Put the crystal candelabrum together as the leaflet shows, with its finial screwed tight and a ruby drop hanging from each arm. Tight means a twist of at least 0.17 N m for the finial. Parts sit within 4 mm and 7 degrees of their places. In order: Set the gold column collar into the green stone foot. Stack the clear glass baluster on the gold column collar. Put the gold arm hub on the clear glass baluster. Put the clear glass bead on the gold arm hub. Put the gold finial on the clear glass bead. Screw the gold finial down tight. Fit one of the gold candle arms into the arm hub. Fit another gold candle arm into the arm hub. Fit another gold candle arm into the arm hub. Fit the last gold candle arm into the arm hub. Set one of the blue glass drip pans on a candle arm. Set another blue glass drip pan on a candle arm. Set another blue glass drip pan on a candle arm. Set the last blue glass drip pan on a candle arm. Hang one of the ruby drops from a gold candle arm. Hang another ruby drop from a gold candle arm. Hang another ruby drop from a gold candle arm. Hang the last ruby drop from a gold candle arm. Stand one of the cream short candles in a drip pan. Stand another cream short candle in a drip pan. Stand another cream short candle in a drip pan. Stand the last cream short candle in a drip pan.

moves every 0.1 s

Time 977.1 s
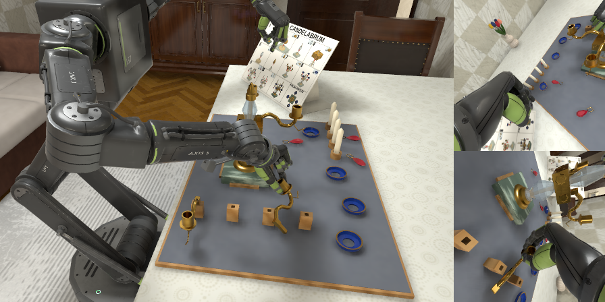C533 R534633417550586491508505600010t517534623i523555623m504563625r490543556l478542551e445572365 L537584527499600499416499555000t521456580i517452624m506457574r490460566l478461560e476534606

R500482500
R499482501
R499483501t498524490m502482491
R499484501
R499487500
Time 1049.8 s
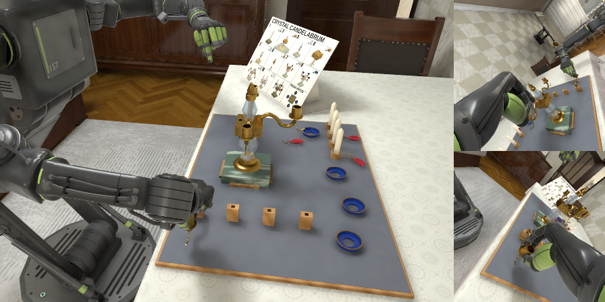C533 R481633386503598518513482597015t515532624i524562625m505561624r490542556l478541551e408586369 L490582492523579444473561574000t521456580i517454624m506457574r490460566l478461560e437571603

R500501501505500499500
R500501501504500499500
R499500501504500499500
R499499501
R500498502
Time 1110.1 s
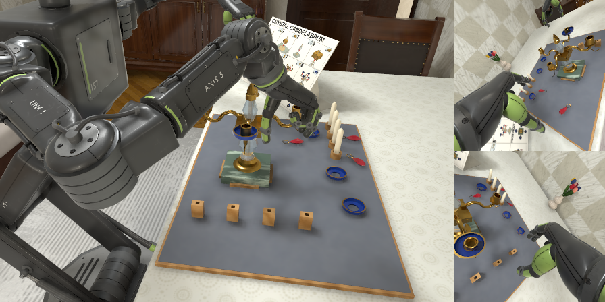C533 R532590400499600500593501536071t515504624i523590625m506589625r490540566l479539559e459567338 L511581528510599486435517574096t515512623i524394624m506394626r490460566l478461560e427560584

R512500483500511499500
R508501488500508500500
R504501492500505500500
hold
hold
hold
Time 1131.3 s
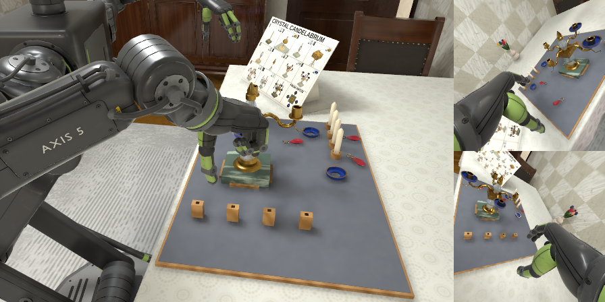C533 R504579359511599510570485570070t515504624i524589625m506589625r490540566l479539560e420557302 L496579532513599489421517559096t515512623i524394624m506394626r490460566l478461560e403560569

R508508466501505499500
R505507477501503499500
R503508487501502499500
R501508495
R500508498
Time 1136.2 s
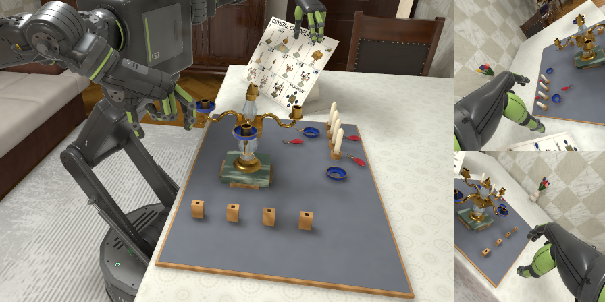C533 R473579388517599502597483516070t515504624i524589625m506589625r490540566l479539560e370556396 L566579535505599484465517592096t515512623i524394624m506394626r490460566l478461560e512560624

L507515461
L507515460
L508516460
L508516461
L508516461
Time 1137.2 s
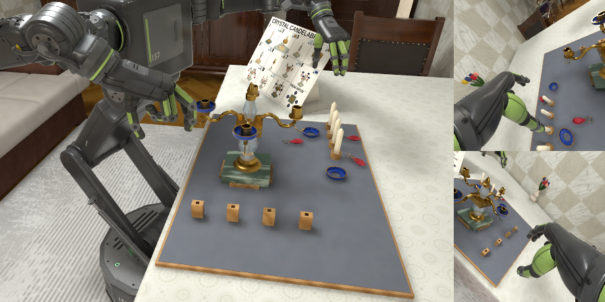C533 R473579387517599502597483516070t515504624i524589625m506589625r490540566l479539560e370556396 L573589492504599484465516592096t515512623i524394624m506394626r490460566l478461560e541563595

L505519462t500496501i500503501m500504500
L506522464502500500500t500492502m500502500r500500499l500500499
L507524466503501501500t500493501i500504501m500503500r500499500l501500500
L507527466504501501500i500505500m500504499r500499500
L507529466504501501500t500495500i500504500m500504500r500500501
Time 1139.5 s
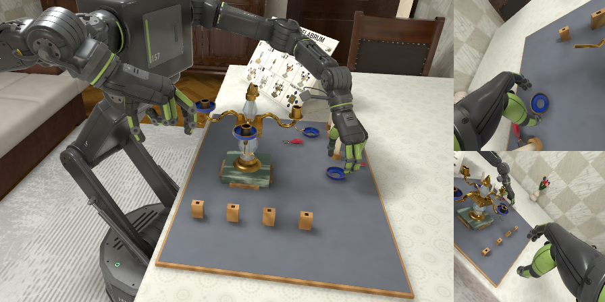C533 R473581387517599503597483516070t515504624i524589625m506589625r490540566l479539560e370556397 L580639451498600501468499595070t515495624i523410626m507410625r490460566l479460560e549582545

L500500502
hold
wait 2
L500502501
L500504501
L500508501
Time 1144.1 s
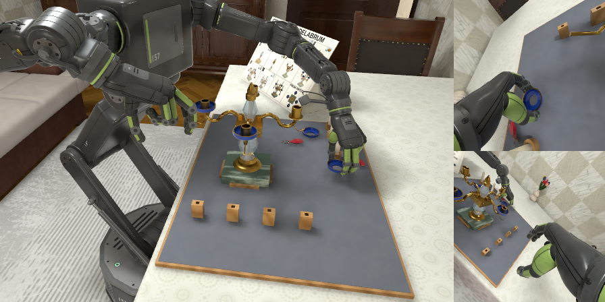C533 R473581387517599503597483516070t515504624i524589625m506589625r490540566l479539560e370556397 L580642451498600501468499595049t515486624i524420625m506422625r490458556l478458551e548584545

hold
L500500501
hold
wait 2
L500497501
L500492502
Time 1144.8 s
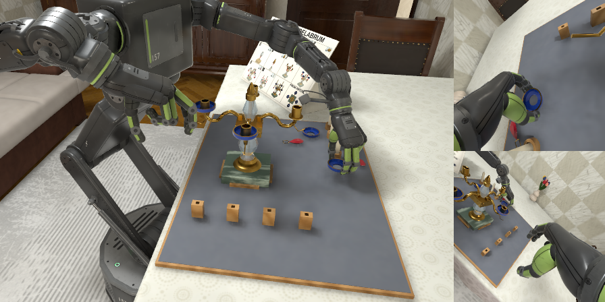C533 R473581387517599503597483516070t515504624i524589625m506589625r490540566l479539560e370556397 L580641451498600501468499595049t515486624i524420625m506422625r490458556l478458551e548583545

L500483502
L500477501
L499471500
L499468501
L498467502
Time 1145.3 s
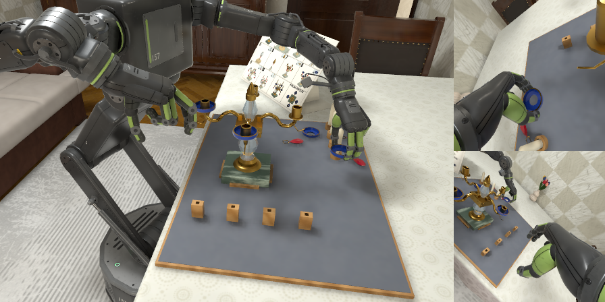C533 R473581387517599503597483516070t515504624i524589625m506589625r490540566l479539560e370556397 L580628451498600500468499595049t515486624i524420625m506422625r490458556l478458551e550577546

L497467502e503478503
L496467501
L495467500
L492469500
L490469500
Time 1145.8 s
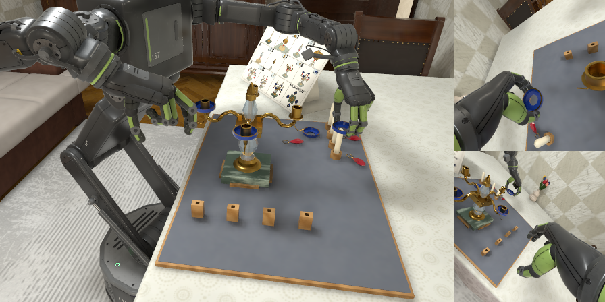C533 R473581387517599503597483516070t515504624i524589625m506589625r490540566l479539560e370555397 L577610451498600500468499595049t515486624i524421625m506422625r490458556l478458551e551568547

L488469500
L486470501
L484472501
L482474501e500480500
Re502502498 L479478501500501500500
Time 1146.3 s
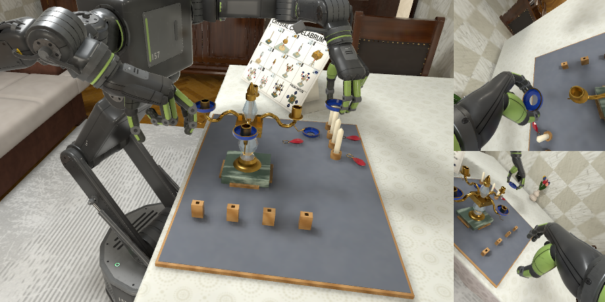C533 R473581387517599503597483516070t515504624i524589625m506589625r490540566l479539560e370555397 L569594450498600500468499595049t515486624i524421625m506422625r490458556l478458551e551560548

L477482501
L474490501500502500500
L472494501500502500500
L472501501500502500500
L473505500500502500500
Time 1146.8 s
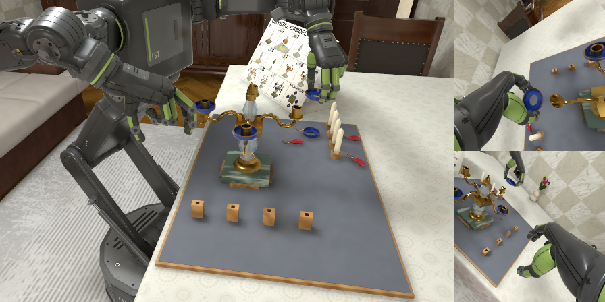C533 R473581387517599503597483516070t515504624i524589625m506589625r490540566l479539560e370556397 L556589450499600500471499596049t515486624i524421625m506422625r490458556l478458551e551557549

L476511501500502501500e500497500
L480513501
L487511501
L492508501500501500500
L496504502
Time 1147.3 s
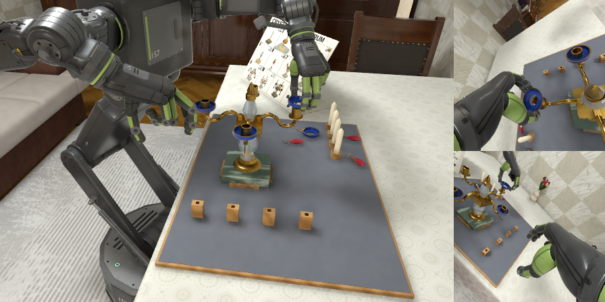C533 R473581387517599503597483516070t515504624i524589625m506589625r490540566l479539560e370555397 L547594450498600500473499596049t515486624i524421625m506422625r490458556l478458551e551558549

hold
hold
L500500501
hold
L500500501
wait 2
L499502502
L499504502
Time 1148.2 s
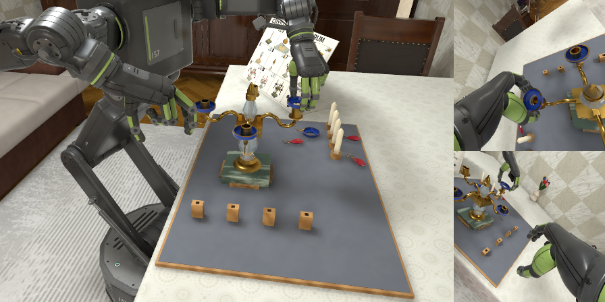C533 R473581387517599503597483516070t515504624i524589625m506589625r490540566l479539560e370555397 L546594450498600500473499596049t515486624i524421625m506422625r490458556l478458551e551558549

L499505502
L499504501
L500503501
hold
hold
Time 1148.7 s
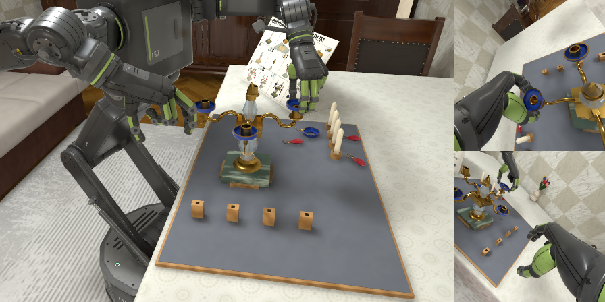C533 R473581387517599503597483516070t515504624i524589625m506589625r490540566l479539560e370555397 L546596450498600501473499596049t515486624i524421625m506422625r490458556l478458551e551559549

hold
L499501502
L499502502
L499504502
L499505502
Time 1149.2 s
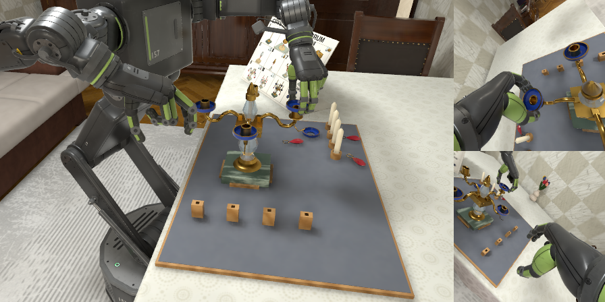C533 R473581387517599503597483516070t515504624i524589625m506589625r490540566l479539560e370555397 L546597450498600501473499596049t515486624i524421625m506422625r490458556l478458551e551560549

L499504502
L499503501
hold
hold
hold
L499501502
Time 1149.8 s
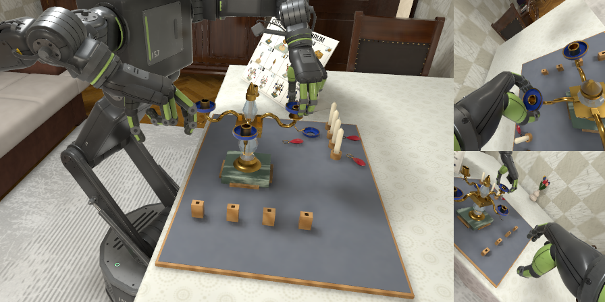C533 R473581387517599503597483516070t515504624i524589625m506589625r490540566l479539560e370555397 L546598450498600500473499596049t515486624i524421625m506422625r490458556l478458551e551560549

L499502502
L499503502
L499504501
L499506501
L499506502
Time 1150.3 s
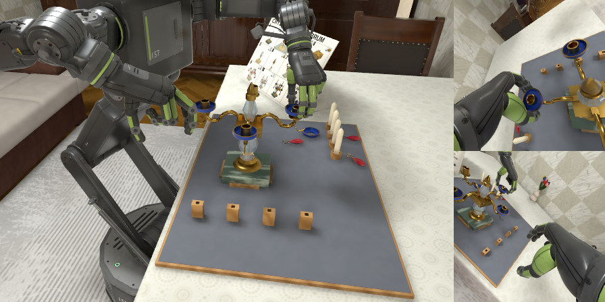C533 R473581387517599503597483516070t515504624i524589625m506589625r490540566l479539560e370555397 L546599450498600500473499596049t515486624i523421625m506422625r490458556l478458551e551561549

L499506502
L499505502
L499504502
L499503502
hold
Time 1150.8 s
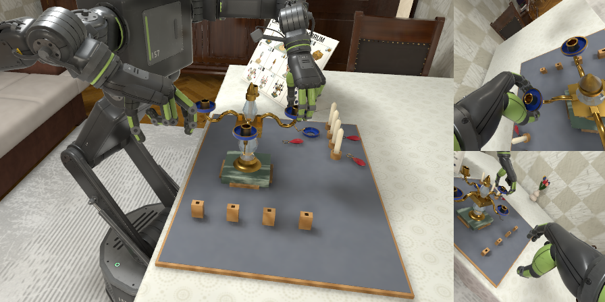C533 R473581387517599503597483516070t515504624i524589625m506589625r490540566l479539560e370555397 L546601451498600500473499596049t515486624i523421625m506422625r490458556l478458551e551562550

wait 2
L499502501t501493499i499504500m500504499
Lt501500500i500501500m500501500
Lt500502500i500498500m500498500
Lt500504500i500496500m500496500
Lt500509500i500490500m500490500r500501502l500501501
L500501501i500492500m500490500r501503503l501502505
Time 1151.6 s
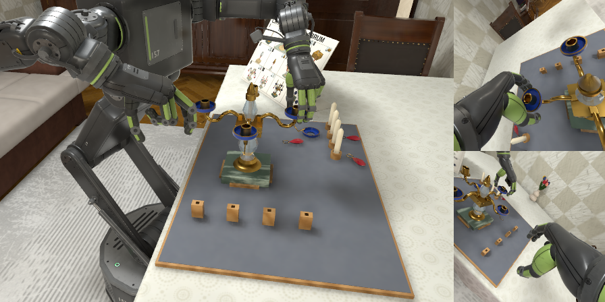C533 R473581387517599503597483516070t515504624i524589625m506589625r490540566l479539560e370555397 L545602451498600501473499596065t514493624i523413625m506414625r490458557l478459552e551562549

Li500496500m500494500r500501506l500501503
Lt501501500r500501504l501502503
Ll501502503
L500500502r500500502
L500496502r500500502
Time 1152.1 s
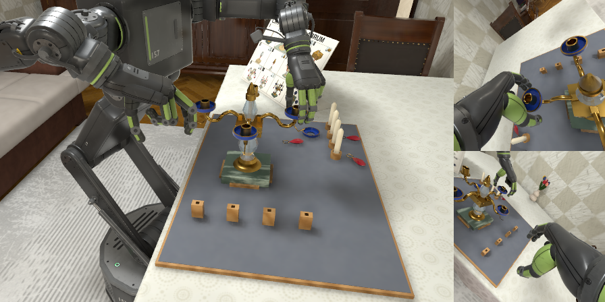C533 R473581387517599503597483516070t515504624i524589625m506589625r490540566l479539560e370555397 L546602451498600501473499596070t515496624i523411625m506410625r490460563l479462557e551563549

L500491503r500500502l500500501
L501484506500501500500r500500502l500500501
L503480510500502499500r500500502
L506481516500504499500l500499501
L508485524500506499500
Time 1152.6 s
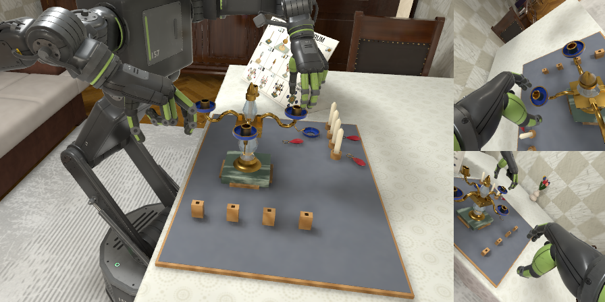C533 R473581387517599503597483516070t515504624i524589625m506589625r490540566l479539560e370555397 L548593456500600501478499597070t515496624i523411625m506410625r490460566l479461559e552559553

L511491532500508498500
L513497537500510497500e497495535
Re501501499 L515502539500510498500
L515504540501510498500
L516508538500510497500
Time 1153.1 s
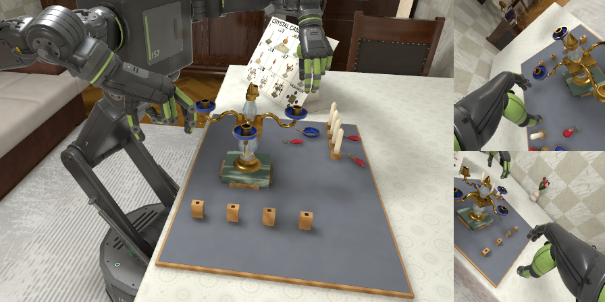C533 R473581387517599503597483516070t515504624i524589625m506589625r490540566l479539560e370555397 L556592475505600500495500600070t515496624i523411625m506410625r490460566l479461559e550558572

L515516537501510498500
L514519536500510498500
L513523535500509498500
L512527534500509497500
L511529532500509497500
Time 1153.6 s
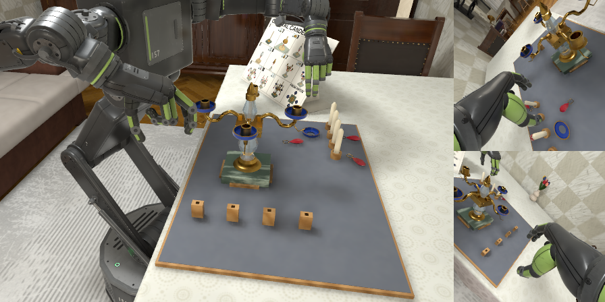C533 R473581387517599503597483516070t515504624i524589625m506589625r490540566l479539560e370555397 L563603493509600499513500599070t515496624i523411625m506410625r490460566l479461559e544565588

L511530530500509498500
L513532528500508498500
L511541525500506498500
L509543521500505499500m500501500
L508546515500503499500
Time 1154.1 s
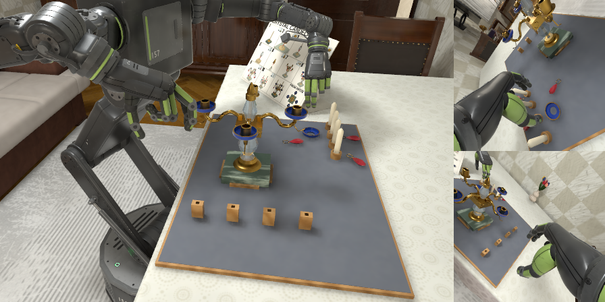C533 R473579387517599503597483516070t515504624i524589625m506589625r490540566l479539560e370555396 L569619506512599498525499597070t515496624i523411625m506411625r490460566l479461559e539571597

L507548510500502499500t500498500i500501500
L506545505t500499500
L504540502
L503530502e501505497
L502521503
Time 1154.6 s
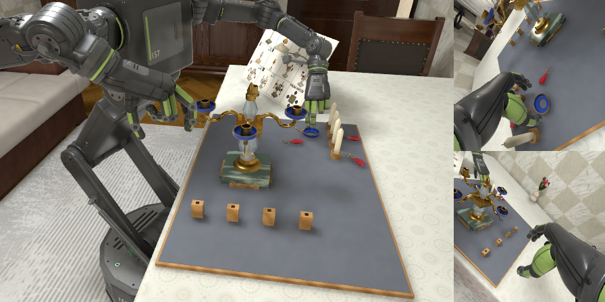C533 R473579387517599503597483516070t515504624i524589625m506589625r490540566l479539560e370555396 L572636508512599498527499596068t515495624i523412625m506411625r490460566l479461559e538576596

L501513502
hold
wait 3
L499508500
L499510500
L499511500
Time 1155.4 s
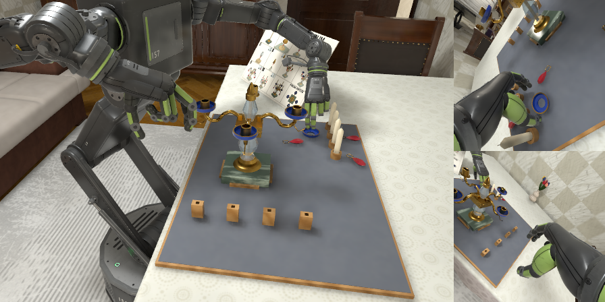C533 R473579387517599503597483516070t515504624i524589625m506589625r490540566l479539560e370555396 L572638508512599498526499596068t515495624i523412625m506411625r490460566l479461559e538577596

L499511500
hold
hold
hold
L500508501
L500510501
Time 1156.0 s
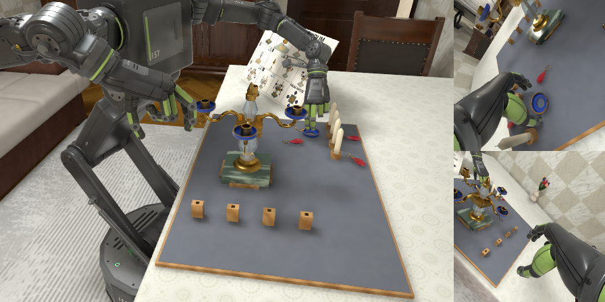C533 R473579387517599503597483516070t515504624i524589625m506589625r490540566l479539560e370555396 L572639508512599498526499596068t515495624i523412625m506411625r490460566l479461559e538577596

L501514500
L501517500
L501519500
L501521500
L501521500
